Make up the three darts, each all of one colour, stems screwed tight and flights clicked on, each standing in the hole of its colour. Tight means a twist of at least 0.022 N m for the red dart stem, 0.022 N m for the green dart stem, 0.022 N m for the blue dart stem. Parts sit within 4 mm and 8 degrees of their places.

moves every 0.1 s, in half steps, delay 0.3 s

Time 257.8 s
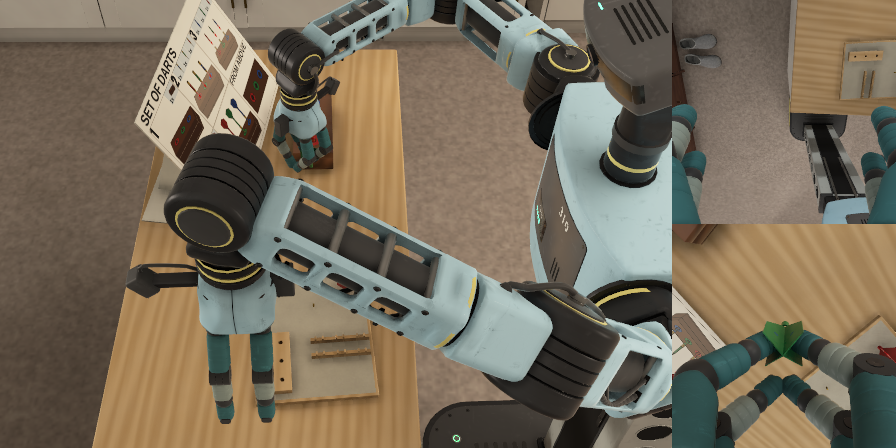C551 R480757499498600501573502432005t518490631i519511631m481505631r481492631e546700536 L475667344502600499496501600112t519566631i519434631m481434631r481566631e543651335

R499500655503502500500
R499500635
R501500611
R501500575
R502498548
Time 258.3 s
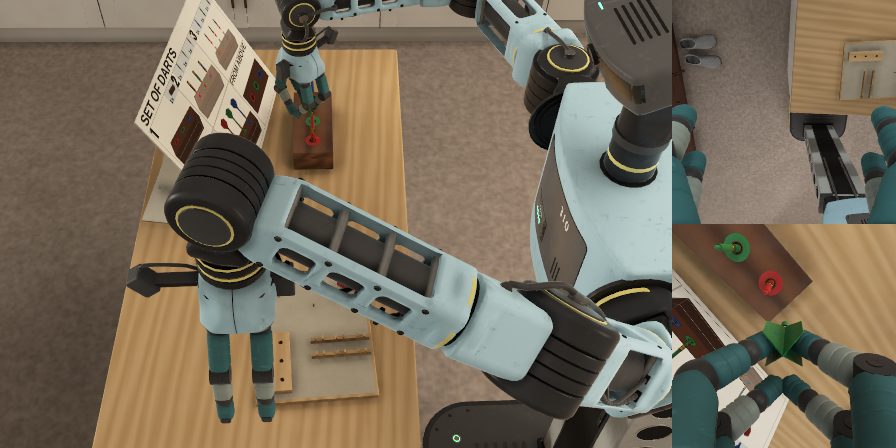C551 R479757536498600500572502431005t518490631i519511631m481505631r481492631e556701540 L475667344502600499496501600112t519566631i519434631m481434631r481566631e543651335

R502498522
hold
hold
hold
hold
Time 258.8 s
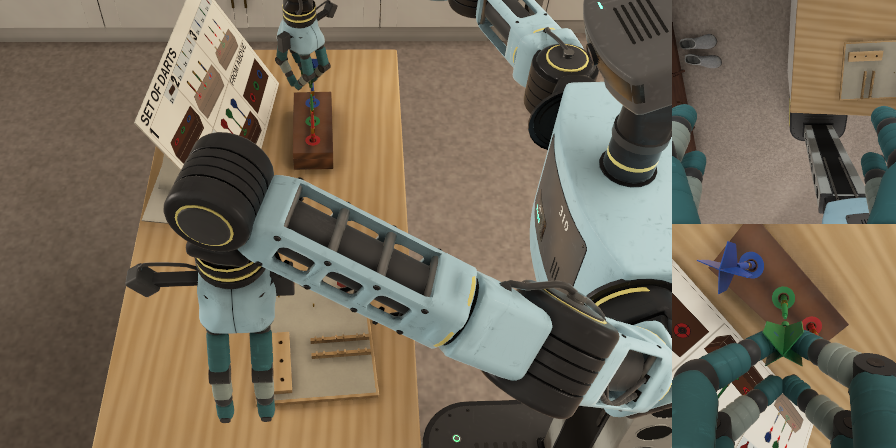C551 R479757550498600501572502431005t518490631i519511631m481505631r481492631e556701540 L475667344502600499496501600112t519566631i519434631m481434631r481566631e543651335

hold
R501498496
hold
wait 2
R504504495502500501500
R505510494
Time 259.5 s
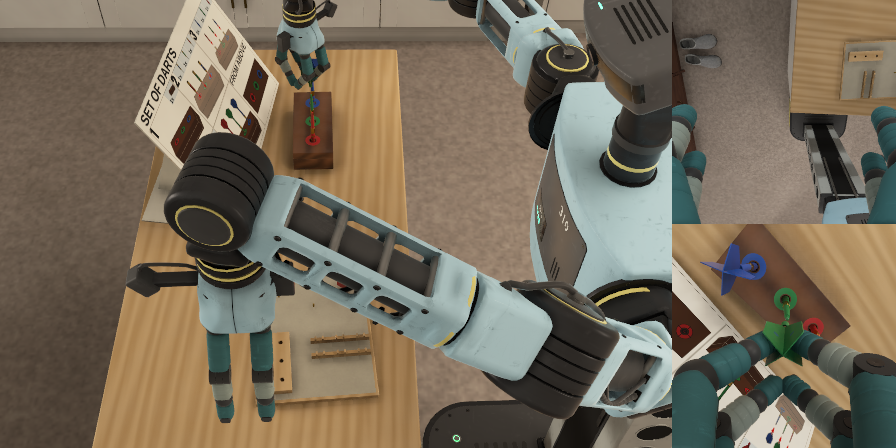C551 R479757550498600502572503431005t518490631i519511631m481505631r481492631e556701540 L475667344502600499496501600112t519566631i519434631m481434631r481566631e543651335

R505516494503500503500
R505516494
R504514495503500503500
R504510495
hold
hold
